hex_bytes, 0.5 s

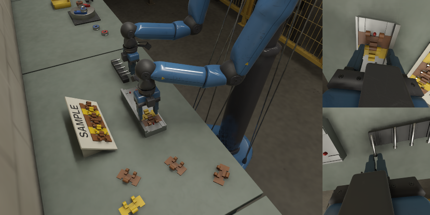R -145 743 992, -1 100 0, -45 0 89, 9. L -53 728 682, 0 100 0, -91 0 -42, 58. Base. Camera 797, 0 71 70, 100 0 0

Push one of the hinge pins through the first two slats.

7672D27347FF7F0801FFFB5EA997B27F7801BA2633800800800
